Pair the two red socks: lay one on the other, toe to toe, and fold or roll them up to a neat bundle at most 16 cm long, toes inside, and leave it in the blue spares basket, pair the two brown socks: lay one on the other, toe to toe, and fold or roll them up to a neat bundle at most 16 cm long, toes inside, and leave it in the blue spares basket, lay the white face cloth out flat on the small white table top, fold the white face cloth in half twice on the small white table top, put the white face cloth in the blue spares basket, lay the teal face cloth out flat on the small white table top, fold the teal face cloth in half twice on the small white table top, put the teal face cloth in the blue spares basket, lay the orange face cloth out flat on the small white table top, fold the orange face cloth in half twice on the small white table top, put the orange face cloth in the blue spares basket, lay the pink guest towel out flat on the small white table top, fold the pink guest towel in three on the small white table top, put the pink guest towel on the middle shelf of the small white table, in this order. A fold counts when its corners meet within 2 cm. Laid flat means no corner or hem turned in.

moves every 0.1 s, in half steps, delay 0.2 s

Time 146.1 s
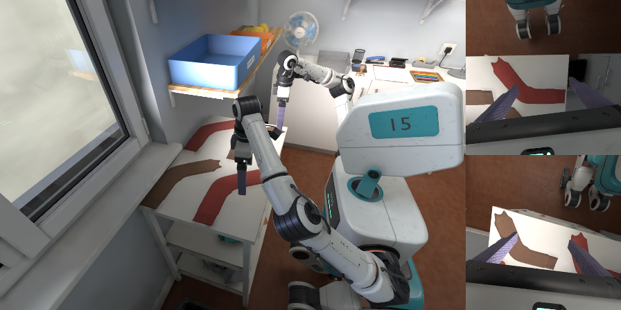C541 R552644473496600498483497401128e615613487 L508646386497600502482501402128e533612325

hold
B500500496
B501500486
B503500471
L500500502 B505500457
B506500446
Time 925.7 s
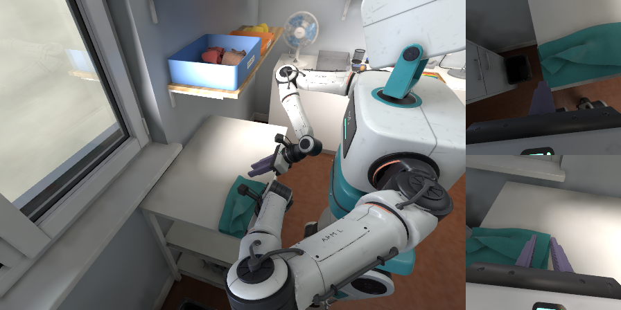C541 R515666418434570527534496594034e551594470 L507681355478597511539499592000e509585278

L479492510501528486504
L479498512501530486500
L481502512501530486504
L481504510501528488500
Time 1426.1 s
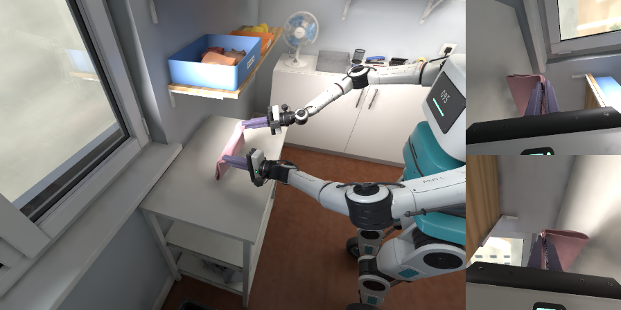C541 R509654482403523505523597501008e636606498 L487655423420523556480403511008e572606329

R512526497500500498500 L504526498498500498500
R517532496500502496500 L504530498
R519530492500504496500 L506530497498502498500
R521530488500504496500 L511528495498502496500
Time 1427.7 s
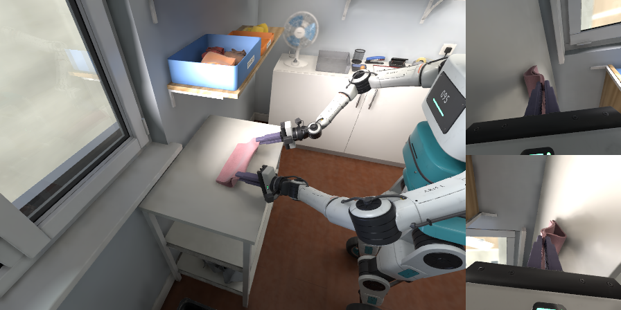C541 R528674476407534510534594498008e641613500 L501675418426533559472406518008e575612323

R506506497
hold
R500500500
hold
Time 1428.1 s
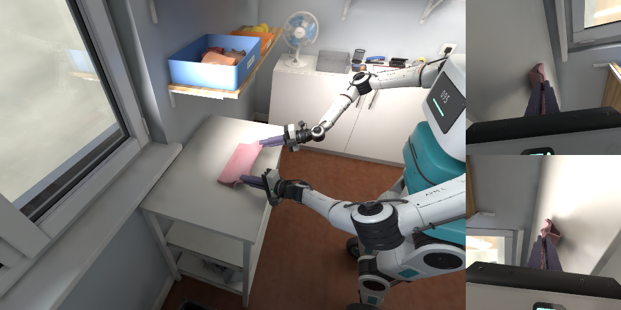C541 R531677474407535511535594498008e643615500 L504678417427534559472406519008e575613321

L500500500
L500502500
R502502498 L502504500
R504506498500502500500 L502506500500502500500
R508508497 L502506500
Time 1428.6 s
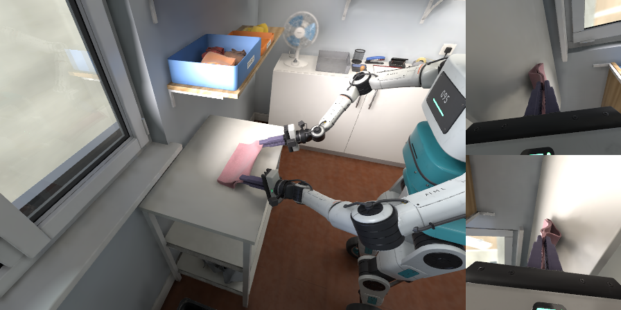C541 R531677474407535511535594498008e643615500 L504678417427534559472406519008e576613321

R511508495500504500500e498500498 L502508498498504500500
R513508495 L504510500
R513508493500504500500 L504510500500502500500
R510508497 L504508500
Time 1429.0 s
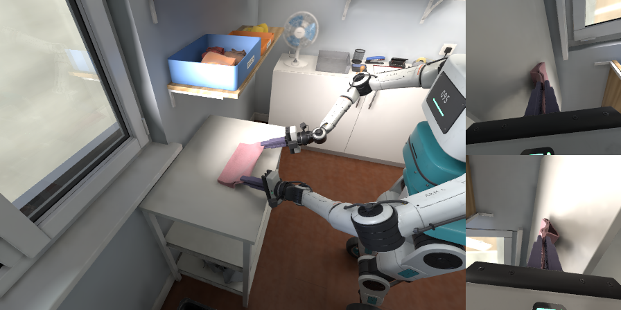C541 R533679473407535513535594497008e643615500 L505680417428534561473406520008e576614321

R506506497 L502506498500502500500
L500504498
hold
hold
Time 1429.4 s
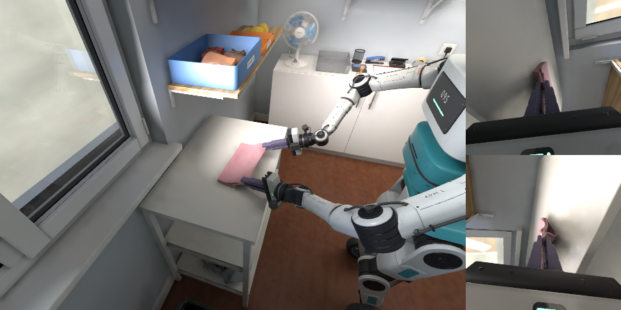C541 R535680472407535514534594497008e643617499 L505681417429534562473406520008e577615321

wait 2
R502500498
R506500499500502498500
R508500499500504498500 L500500500500502500500
R508500497
R511502493498502500500 L500500500498502498500
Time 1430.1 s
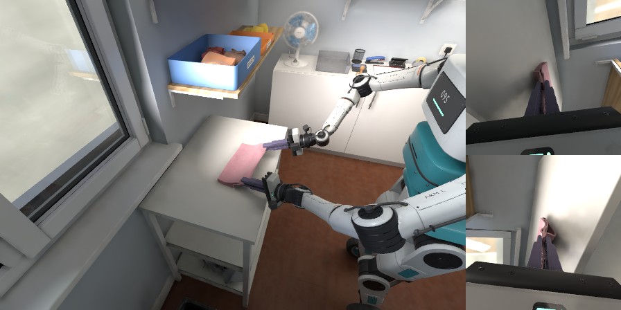C541 R536680472408535515535594496008e643617499 L505681417429534562473406520008e577615321

R511500495500504500500 L500500502
R508500497
R504500498500502500500
R502500500 L500500500
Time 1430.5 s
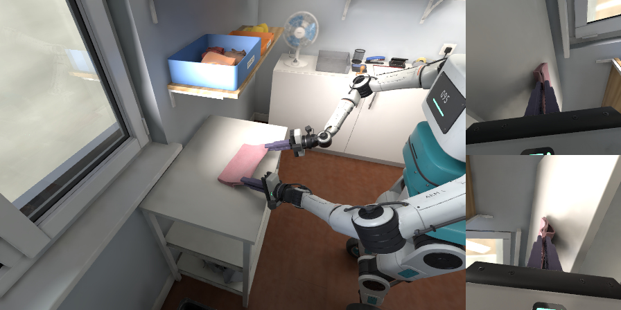C541 R538680471408535517535594496008e643617499 L505681417430534563473406521008e576615320

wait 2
R500498500 L500498500
R500496500500500500510 L500496500500500500511
R500494502 L500494500e496492502
R500492502500500500519 L500492500500500500520e496490500
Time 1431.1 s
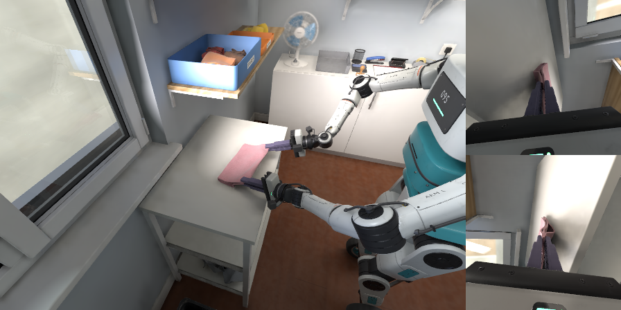C541 R538680471408535518535594495008e643618499 L505681417430534563472406521008e576615320

R502492500 L502492500e498494498
R504492496 L504494498e499494494
L504496498e498496496
Le500498498
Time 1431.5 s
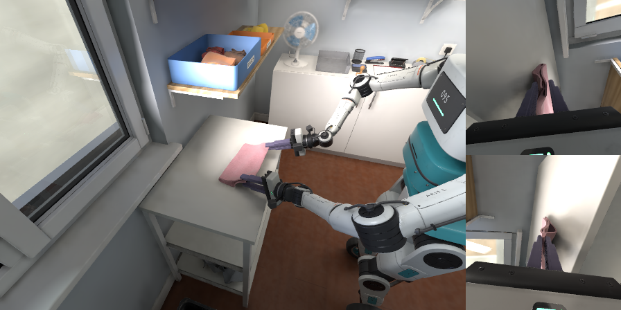C541 R539679471408535518535594495008e644617499 L506680417430534563473406521028e576613320

hold
hold
hold
hold
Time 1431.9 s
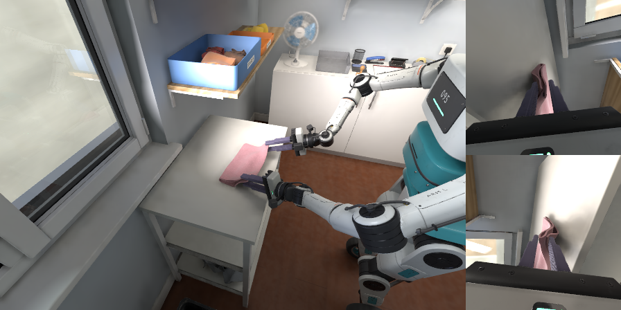C541 R539678471408535518535594495027e644617500 L506679417430534563473406521028e576613320

R506502497 L506500497
R513504495 L515500492
R517506494 L519504488
R519506492 L521504490
R519506490 L523504490
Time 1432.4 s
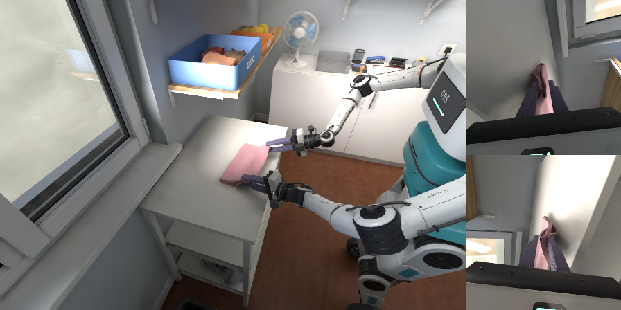C541 R540679470408535518535594495027e644617500 L508679416430534563472406521028e576613318

R519506490 L523506490
R519506490 L523506488
R519504490 L521504488
R517504490e500500500 L522502486e503498486
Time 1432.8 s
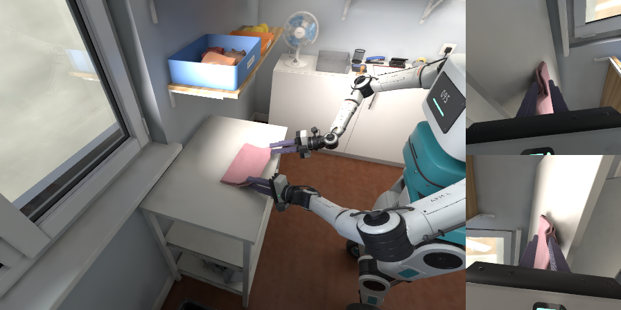C541 R545680468408535518535594495027e646619500 L513680413430534563472406521028e577614314

R519506490 L522502486e501496486
R519504488 L521500488e504498484
R519504490 L523498488e506500485
R519500490 L523500488e506500485
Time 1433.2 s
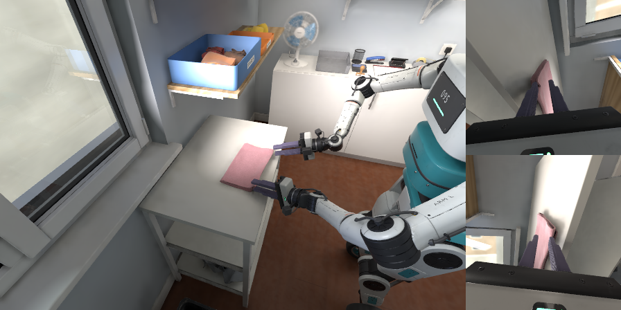C541 R549681466408535518535594495027e647619500 L517681411430534563472406521028e578613312

R517502490 L519502488e505500487
R509502495 L511502491e503500492
hold
hold
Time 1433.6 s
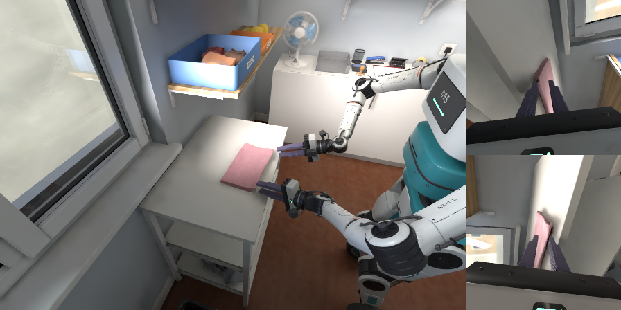C541 R553681463408535518535594495027e648620501 L522681408430534563473406521028e579613309

hold
R506500497500500500504 L513500495
R513500495500498502507 L525500489502500502506
R519502494 L538502482502498502500
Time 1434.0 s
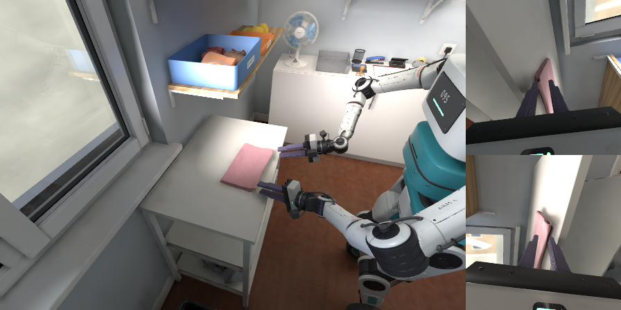C541 R553681463408535518535594495027e648620500 L523681408430534563473406521028e579613308

R521504496500498502526 L545506479502496502525
R520514500502494504500 L542516482504496504500
R516524504501492508521 L534526487505494507540e513530505
R509534507501492508500 L521538492505492507523e512536519
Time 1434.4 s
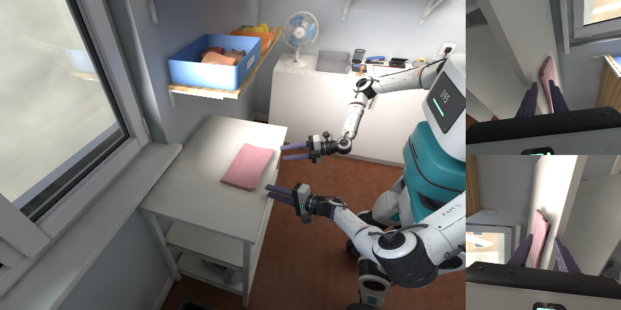C541 R557682462407533516533594496053e650621501 L532682403428532562474405519040e581615305

R507540509501494506511 L512544497503492506515e513540526
R503532508501494506500 L508538501502494504500e514534524
R502524504 L504526502502496502500e508522519
R500512502500498502500
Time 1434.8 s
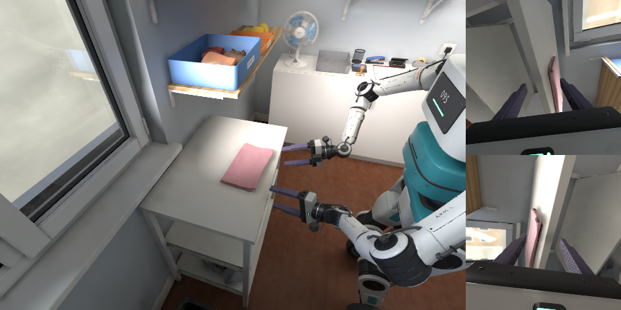C541 R559690464405528511528596499084e653625501 L536690402424527559477404515084e585623308

L500504500
L500500500500500500500
hold
R500500502 L498500502
R494500503 L489500509
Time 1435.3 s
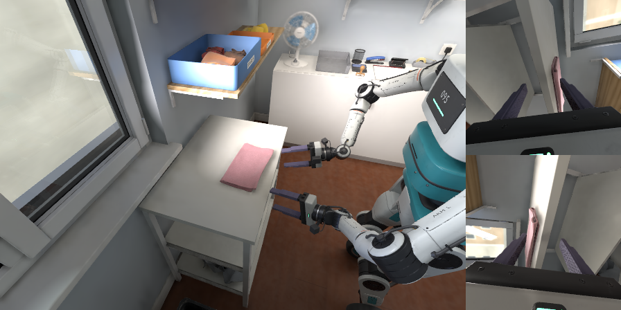C541 R559692464404527510527596499084e653626500 L536693402423526558478403513084e586626310

R485498504 L478498516
R477500506 L465498522
R471502507 L459500526
R469500507 L459502528
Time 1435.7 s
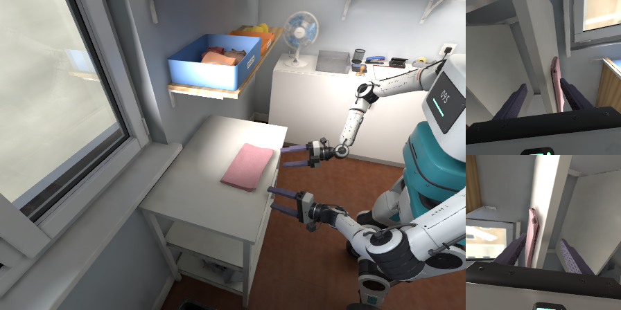C541 R557692465404527510527596499084e653626500 L533693405423526558478403513084e585626312

R469498505e481494490 L459504526
R467500509 L457502526
R465504510 L457502526
R467516509 L461512522e494502536
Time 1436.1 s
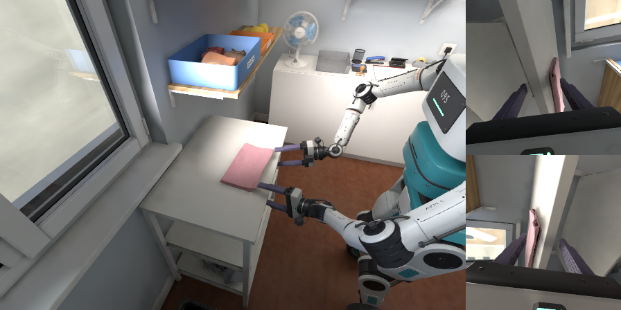C541 R550692466404526510526596499084e650626498 L523693411423525558478403513084e584627318

R473526507 L468520517
R481528504 L479524510
R488522503 L489520505
R494512501 L496512502
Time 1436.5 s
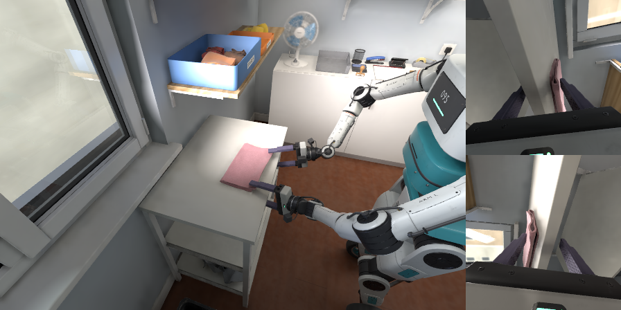C541 R543696468404526510526596499084e646627494 L515696415423525558478403513084e583627326

hold
hold
hold
hold
hold
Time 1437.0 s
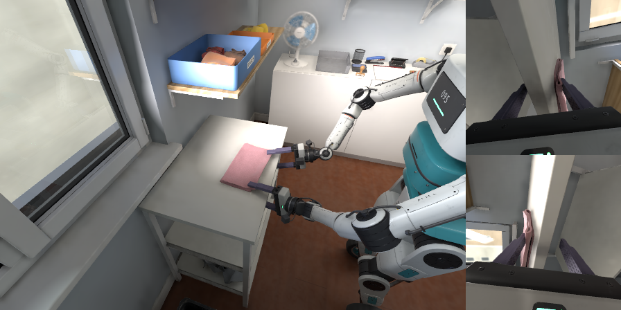C541 R542698469404526510527596499084e646629491 L515698416423525558478403513084e584629328

R500502500 L498502500
hold
hold
R500500500
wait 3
R500502500
L500502500
hold
R500504500
hold
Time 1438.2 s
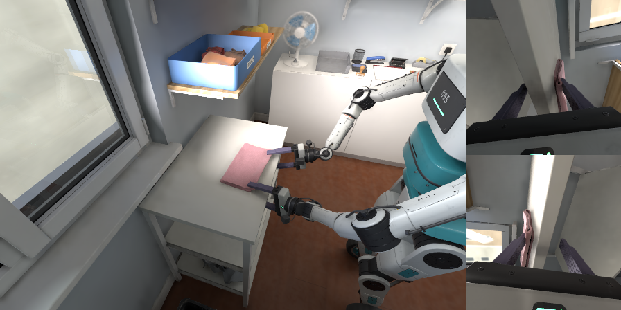C541 R542698469404526510527596499084e646629491 L514698416423525558478403513084e584629328

hold
R500502500
R502504500 L504502498
R508502499 L513502495
R512502497 L521502492
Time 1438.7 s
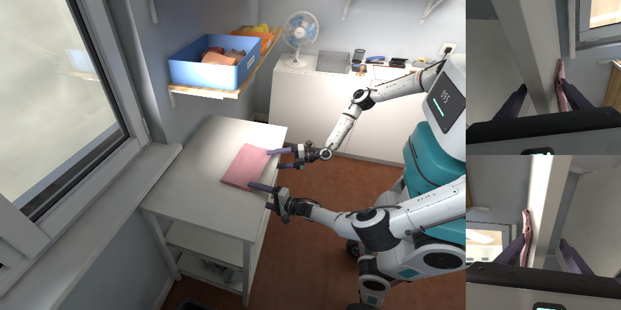C541 R542699469404526510526596499084e646629491 L515698416423525558478403513084e584629328

R513502495 L523502490
R513502495 L523502492
R513502495 L521502492
R512502497 L523502492
